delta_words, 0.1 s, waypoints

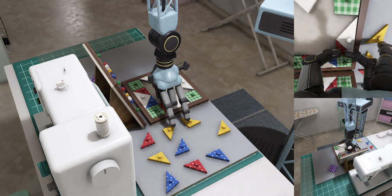R 56 817 825, 3 100 -7, 45 -8 -89, 6, tips 0 -17 158, 30 107 170, 0 12 160, -30 109 169. Camera 863, -1 69 72, 100 2 0

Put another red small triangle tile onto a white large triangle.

R up 8 open 4t500497500i500504497m500503500r500503498
